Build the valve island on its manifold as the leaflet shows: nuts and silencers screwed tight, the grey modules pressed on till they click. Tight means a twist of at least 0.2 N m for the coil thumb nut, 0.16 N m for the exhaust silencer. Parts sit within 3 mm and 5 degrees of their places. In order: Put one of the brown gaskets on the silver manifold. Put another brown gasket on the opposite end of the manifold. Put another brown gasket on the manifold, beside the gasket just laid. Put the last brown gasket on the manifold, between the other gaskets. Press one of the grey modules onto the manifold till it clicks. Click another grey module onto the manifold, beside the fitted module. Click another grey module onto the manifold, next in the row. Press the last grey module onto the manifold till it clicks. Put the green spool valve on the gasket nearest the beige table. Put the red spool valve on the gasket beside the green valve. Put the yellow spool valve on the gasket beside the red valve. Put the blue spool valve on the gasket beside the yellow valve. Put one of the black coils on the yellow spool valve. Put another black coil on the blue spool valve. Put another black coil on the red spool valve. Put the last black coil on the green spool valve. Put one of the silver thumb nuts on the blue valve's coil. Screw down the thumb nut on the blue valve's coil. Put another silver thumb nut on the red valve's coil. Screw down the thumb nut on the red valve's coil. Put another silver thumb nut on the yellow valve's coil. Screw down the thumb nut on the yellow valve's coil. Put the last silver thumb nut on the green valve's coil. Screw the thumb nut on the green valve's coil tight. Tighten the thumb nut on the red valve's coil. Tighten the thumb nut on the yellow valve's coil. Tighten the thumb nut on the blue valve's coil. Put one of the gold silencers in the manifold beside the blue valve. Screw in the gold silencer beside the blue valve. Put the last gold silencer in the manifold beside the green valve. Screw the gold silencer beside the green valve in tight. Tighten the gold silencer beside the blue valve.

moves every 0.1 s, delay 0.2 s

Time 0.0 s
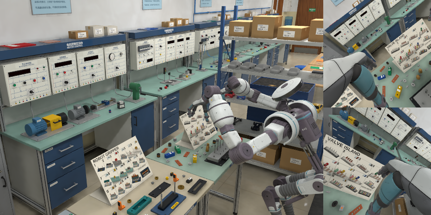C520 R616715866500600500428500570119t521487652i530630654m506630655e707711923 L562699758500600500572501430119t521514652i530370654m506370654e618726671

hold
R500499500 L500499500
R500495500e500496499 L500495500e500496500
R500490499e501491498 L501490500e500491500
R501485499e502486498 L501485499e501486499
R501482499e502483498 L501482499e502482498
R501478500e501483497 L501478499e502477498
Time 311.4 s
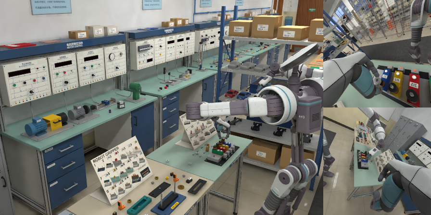C520 R713696881500600500407500463022t524529633i525588635m509554592e824644826 L620762812500600500402500483012t521466652i524422654m509445588e548672716

Li503515495
Lt497485496i504515495
Lt498484496i505516495
Lt498483496i505516495
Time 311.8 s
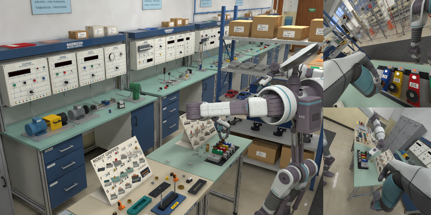C520 R713696881500600500407500463022t524529633i525588635m509554592e824644826 L620762812500600500402500483009t520464653i524424655m509445588e548672716

Lt499482497i504517495
Lt499482497i502517495
Lt501482497i500517495
Lt503482497i499517495
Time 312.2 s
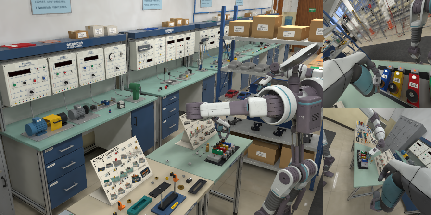C520 R713696881500600500407500463022t524529633i525588635m509554592e824644826 L620762812500600500402500482005t513461652i532426655m509445588e548672716

Lt496497500i503502500
Lt495501500i504499500
Lt496502500i504497500
Lt500504500i501495500
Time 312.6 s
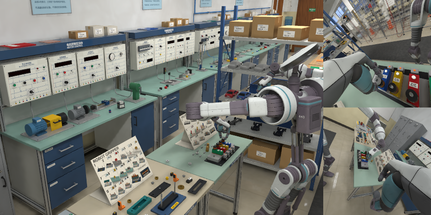C520 R713695881500600500407500463022t524529633i525588635m509554592e824644826 L620762812500600500402500482000t506457652i538431655m509445588e548672716

Lt507508500i494492500
Lt514510500i487491500
Lt516508500i485493500
Lt511502500i490499500
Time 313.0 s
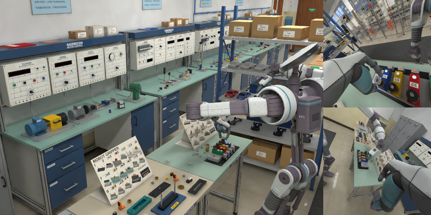C520 R713696881500600500407500463022t524529633i525588635m509554592e824644826 L620762812500600500402500483005t506461652i539426655m509445588e548672716

Lt506492499i496508498
Lt503485497i500515496
Lt502484497i501516496
Lt498486497i502515496
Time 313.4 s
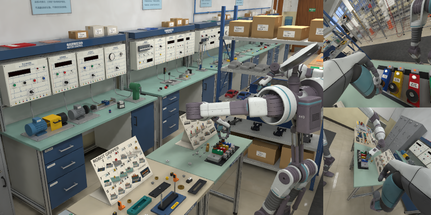C520 R713696881500600500407500463022t524529633i525588635m509554592e824644826 L620762812500600500402500483010t522465652i525423654m509445588e548672716

Lt497485497i503515496
Li505516495
Lt497483496i505516495
Lt498482496i505517495
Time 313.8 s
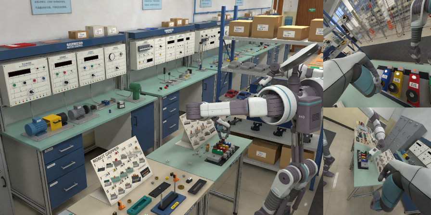C520 R713695881500600500407500463022t524529633i525588635m509554592e824644826 L620762812500600500402500483008t520464653i524424654m509445588e548672716

Lt499482497i503517495
Lt500481497i501517495
Li499517495
Lt504482497
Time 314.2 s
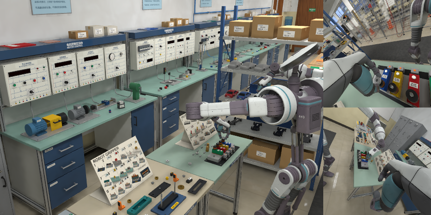C520 R713696881500600500407500463022t524529633i525588635m509554592e824644826 L620762812500600500402500482004t512461653i533427655m509445588e548672716

Lt496499500i504501500
Lt495502500i505498500
Lt497503500i503496500
Lt503507500i497493500
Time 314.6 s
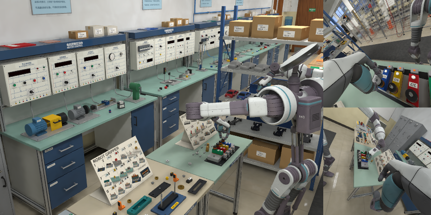C520 R713695881500600500407500463022t524529633i525588635m509554592e824644826 L620762812500600500402500482000t505458653i539431655m509445588e548672716

Lt511509500i489491500
Lt516509500i485492500
Lt514504500i488496500
Lt508496499i494504499
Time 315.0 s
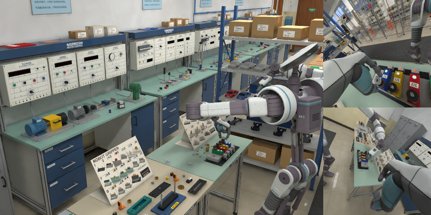C520 R713696881500600500407500463022t524529633i525588635m509554592e824644826 L620762812500600500402500483009t508464653i536424655m509445588e548672716

Lt504487497i499513497
Lt502483496i501517496
Lt498485497i502516496
Li503515496
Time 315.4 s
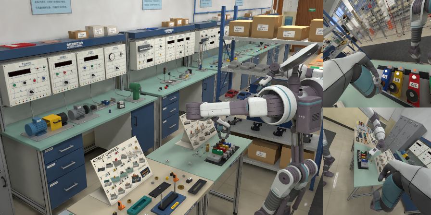C520 R713696881500600500407500463022t524529633i525588635m509554592e824644826 L620762812500600500402500483010t522465652i524423654m509445588e548672716

Lt497485496i504515495
Lt498484496i505516495
Lt498483496i505516495
Lt498482497i504517495
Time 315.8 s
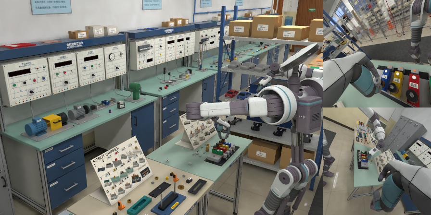C520 R713695881500600500407500463022t524529633i525588635m509554592e824644826 L620762812500600500402500483008t519464653i526424655m509445588e548672716

Lt499481497i502517495
Lt501481497i500517495
Lt503482497i498516495
Lt496498500i503502500
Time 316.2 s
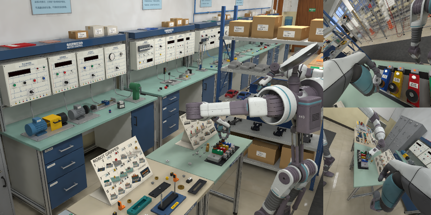C520 R713695881500600500407500463022t524529633i525588635m509554592e824644826 L620762812500600500402500482002t510460653i535429655m509445588e548672715

Lt495501500i505498500
Lt496502500
Lt501505500i500495500
Lt508508500i492492500
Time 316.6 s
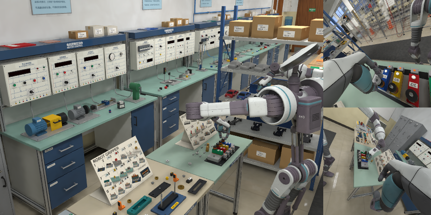C520 R713696881500600500407500463022t524529633i525588635m509554592e824644826 L620762812500600500402500482000t504458653i541430655m509445588e548672716

Lt515509500i486491500
Lt515507500i485493500
Lt510500499i491501499
Lt505491498i497510498
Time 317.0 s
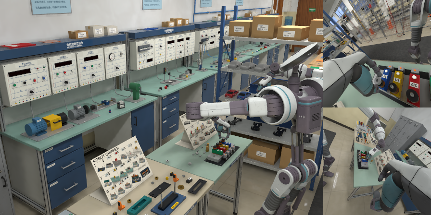C520 R713695881500600500407500463022t524529633i525588635m509554592e824644826 L620762812500600500402500483013t515466653i530420655m509445588e548672716

Lt503484497i501516497
Lt499485497i502516496
Lt498485497
Lt498485496i504515495
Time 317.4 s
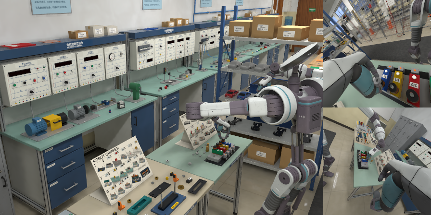C520 R713696881500600500407500463022t524529633i525588635m509554592e824644826 L620762812500600500402500483009t521464652i524424654m509445588e548672716

Lt498484496
Lt498483496i505516495
Lt498482497i504517495
Lt498481497i503517495
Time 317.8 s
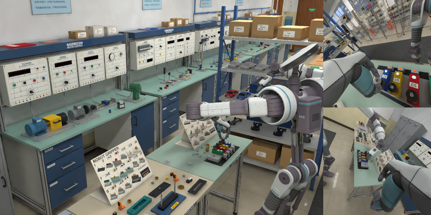C520 R713696881500600500407500463022t524529633i525588635m509554592e824644826 L620762812500600500402500482008t518463652i527424655m509445588e548672716

Lt500481497i501517495
Li499517495
Lt496497500i503503500
Lt496500500i504500500
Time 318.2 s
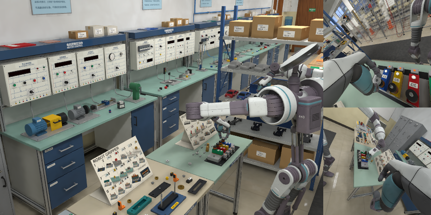C520 R713695881500600500407500463022t524529633i525588635m509554592e824644826 L620762812500600500402500482002t509459653i535428654m509445588e548672715

Lt496502500i505498500
L500501501t499503500i502496500
Lt505507500i495493500
Lt512509500i487491500
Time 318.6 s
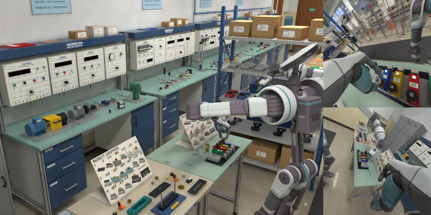C520 R713696881500600500407500463022t524529633i525588635m509554592e824644826 L620762812500600500402500483000t504458653i541430655m509445588e548672716

Lt516508500i485493500
Lt512503500i489498500
Lt507495499i495506499
Lt503486497i499514497
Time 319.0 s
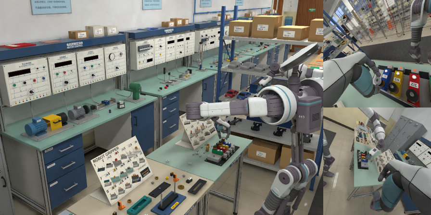C520 R713695881500600500407500463022t524529633i525588635m509554592e824644826 L620762812500600500402500483013t515467653i529420655m509445588e548672716

Lt502484497i501516496
Lt499485497i503516496
Lt498485496
Lt497485496i504516495
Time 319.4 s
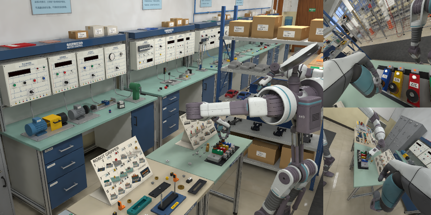C520 R713696881500600500407500463022t524529633i525588635m509554592e824644826 L620762812500600500402500483009t521464652i524424655m509445588e548672716

Lt497484496i504516494
Lt498483497i505517495
Lt498482497i504517495
Lt500481497i503517495
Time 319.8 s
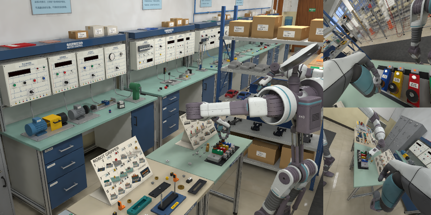C520 R713696881500600500407500463022t524529633i525588635m509554592e824644826 L620762812500600500402500482008t517463652i527425655m509445588e548672716

Lt501481497i500518495
hold
Lt497499500i503501500
Lt496503500i505498499
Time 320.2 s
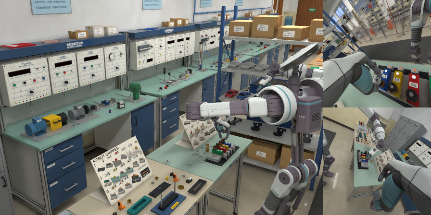C520 R713695881500600500407500463022t524529633i525588635m509554592e824644826 L620762812500600500402500482000t508458652i537429655m509445588e548672716

Lt497504501i503497500
Lt502507500i498494500
Lt510509500i491491500
Lt515509500i485491500
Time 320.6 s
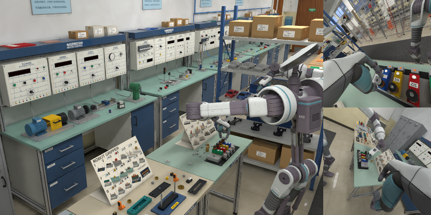C520 R713696881500600500407500463022t524529633i525588635m509554592e824644826 L620762812500600500402500482001t503459653i541429654m509445588e548672716

Lt514505500i486495500
Lt509498499i492503499
Lt505489498i498512498
Lt503484497i502516497
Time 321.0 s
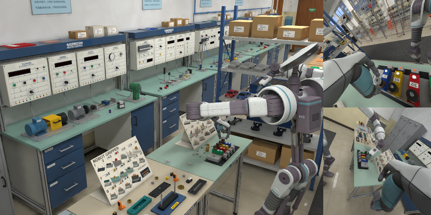C520 R713695881500600500407500463022t524529633i525588635m509554592e824644826 L620762812500600500402500483015t518468653i527419655m509445588e548672716

Lt499485497i503516496
Lt498485496i503516495
Lt498485496i503516495
Lt498484496i504516495
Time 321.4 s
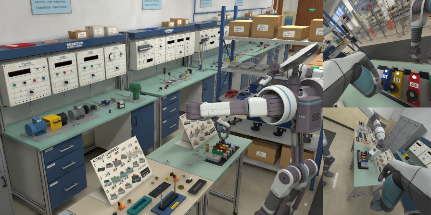C520 R713696881500600500407500463022t524529633i525588635m509554592e824644826 L620762812500600500402500483009t521464653i525424655m509445588e548672716

Lt497483497i504517495
Lt498482497i504517495
Lt499481497i502518495
Lt502482497i501517495
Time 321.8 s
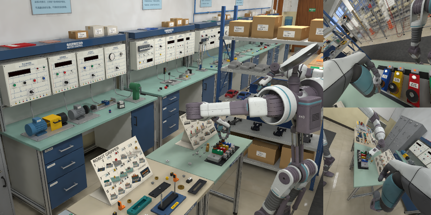C520 R713696881500600500407500463022t524529633i525588635m509554592e824644826 L620762812500600500402500482007t515463652i529425655m509445588e548672716

Lt503482498i499517495
Lt497498500i503502499
Lt496501500i504499500
Lt496503500i504498500
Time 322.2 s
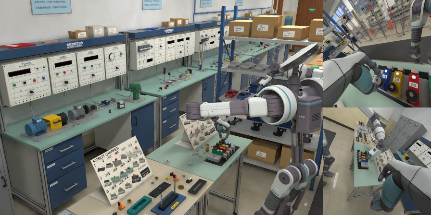C520 R713695881500600500407500463022t524529633i525588635m509554592e824644826 L620762812500600500402500482000t507457653i537430655m509445588e548672716

Lt500505500i501496500
Lt507508500i494492500
Lt514509500i487491500
Lt515508500i485493500
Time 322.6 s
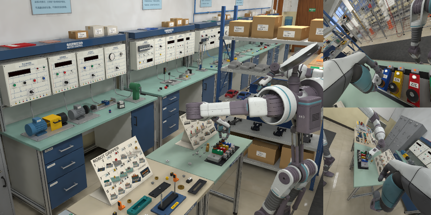C520 R713696881500600500407500463022t524529633i525588635m509554592e824644826 L620762812500600500402500483002t503459653i541429655m509445588e548672716

Lt511502499i490499499
Lt506493498i496508498
Lt503485497i500515497
Lt502484497i501516497
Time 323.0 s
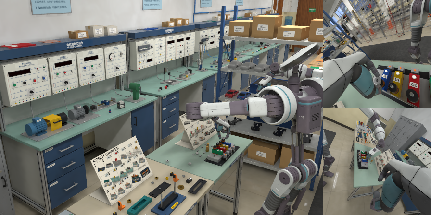C520 R713696881500600500407500463022t524529633i525588635m509554592e824644826 L620762812500600500402500483014t521467652i525421654m509445588e548672716

Lt498485497i502516496
Li504516495
L500501500t497484496i505516495
Lt497483497i505516495
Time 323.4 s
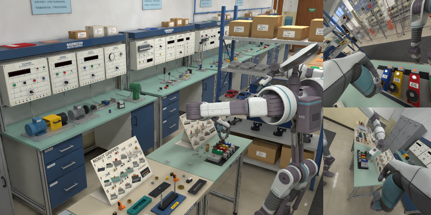C520 R713695881500600500407500463022t524529633i525588635m509554592e824644826 L620762812500600500402500483009t521464652i524423655m509445588e548672716

Lt498482497i504517495
Lt499482497i503517495
Lt501482497i502517495
Lt503482497i500517495
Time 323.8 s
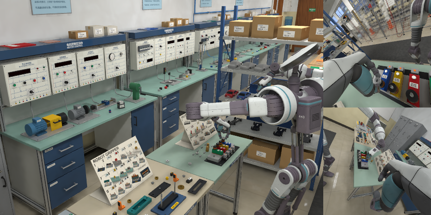C520 R713696881500600500407500463022t524529633i525588635m509554592e824644826 L620762812500600500402500482006t513462653i531426655m509445588e548672716

hold
Lt497500500i503500500
Lt495503500i504497500
Lt497504500i502495500
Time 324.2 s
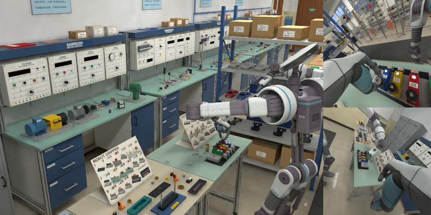C520 R713696881500600500407500463022t524529633i525588635m509554592e824644826 L620762812500600500402500482000t507456652i538432655m509445588e548672716

Lt504507500i497493500
Lt512509500i490491500
Lt516509500i485492500
Lt513504500i488496500
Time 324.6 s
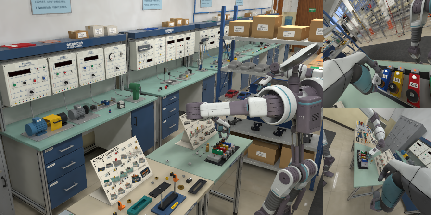C520 R713696881500600500407500463022t524529633i525588635m509554592e824644826 L620763812500600500402500483004t504460652i540427654m509445588e548672716

Lt508496499i494505499
Lt504488498i499513497
Lt502484497i501516496
Lt498485497i502516496
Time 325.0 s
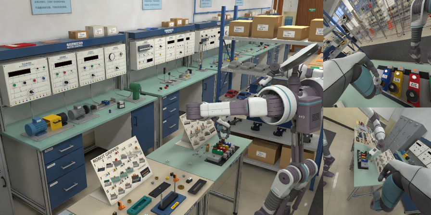C520 R713695881500600500407500463022t524529633i525588635m509554592e824644826 L620762812500600500402500483013t521467652i525421654m509445588e548672716

Li503515496
Lt497485496i504515495
Lt498484496i504516495
Lt498483497i504516495
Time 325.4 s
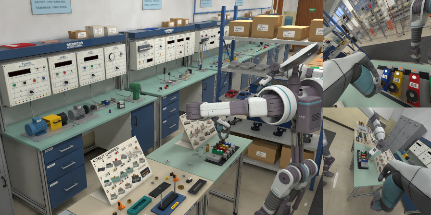C520 R713695881500600500407500463022t524529633i525588635m509554592e824644826 L620762812500600500402500482009t519464652i525424655m509445588e548672716

Lt499482497i504517495
Lt500481497i503517495
Lt502481497i501517495
Li498516495
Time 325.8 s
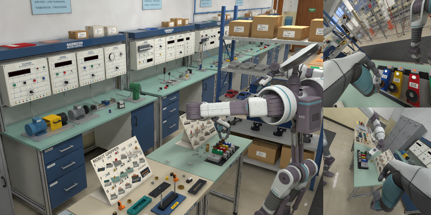C520 R713695881500600500407500463022t524529633i525588635m509554592e824644826 L620762812500600500402500482005t513461652i532426655m509445588e548672716

Lt497498500i503501500
Lt495501500i504498500
Lt495502500i504497500
L500501500t501505500i500495500
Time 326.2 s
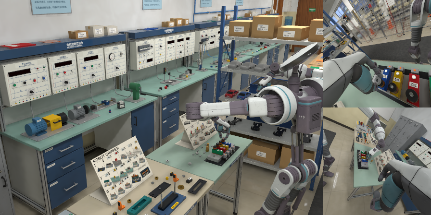C520 R713696881500600500407500463022t524529633i525588635m509554592e824644826 L620762812500600500402500482000t507457652i538431655m509445588e548672716

Lt508509500i492492500
Lt515509500i486491500
Lt515507500i485494500
Lt510500499i491501499
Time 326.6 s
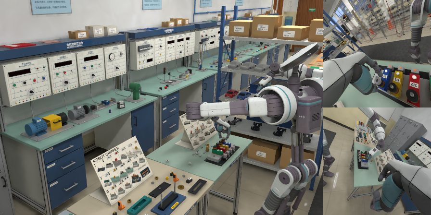C520 R713696881500600500407500463022t524529633i525588635m509554592e824644826 L620763812500600500402500483007t506462653i538425654m509445588e548672716

Lt505491498i497510498
Lt503484497i501516497
Lt499485497i502516496
Lt498485497
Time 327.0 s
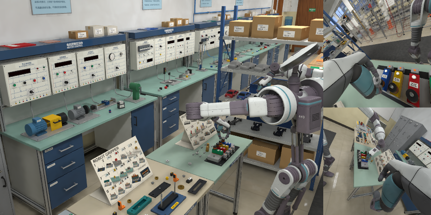C520 R713696881500600500407500463022t524529633i525588635m509554592e824644826 L620763812500600500402500483010t521465652i524423654m509445588e548672716

Lt498485497i504515496
Lt498484496i505516495
Lt498483496i505516495
Lt499483497i504517495
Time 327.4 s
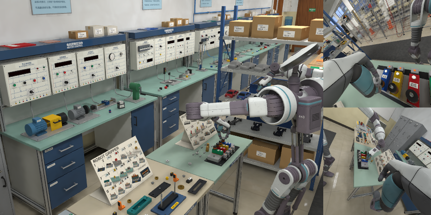C520 R713695881500600500407500463022t524529633i525588635m509554592e824644826 L620762812500600500402500482008t518463652i525424655m509445588e548672716

Lt500482497i503517495
Lt501482497i501517495
Lt503482497i499517495
Lt497497500i503502500
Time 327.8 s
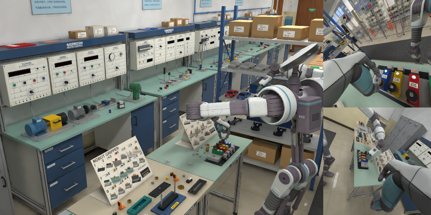C520 R713696881500600500407500463022t524529633i525588635m509554592e824644826 L620762812500600500402500482002t510459652i535428655m509445588e548672716

Lt496500500i504499500
Lt495502500i504497500
Lt499504500i501496500
Lt505507500i495493500
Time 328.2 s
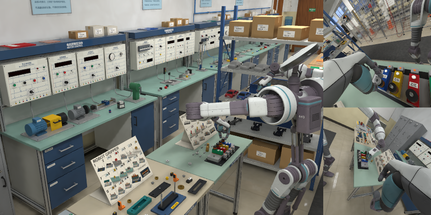C520 R713696881500600500407500463022t524529633i525588635m509554592e824644826 L620762812500600500402500482000t505458652i539430655m509445588e548672716

Lt513509500i488491500
Lt516508500i485493500
Lt513503500i489498500
Lt507495499i495506499
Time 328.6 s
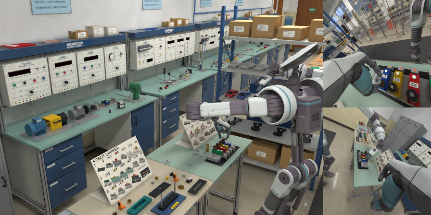C520 R713696881500600500407500463022t524529633i525588635m509554592e824644826 L620763812500600500402500483009t509464652i535423655m509445588e548672716

Lt503486498i499514497
Lt502484497i501516496
Lt498485497i502516496
Li504515495
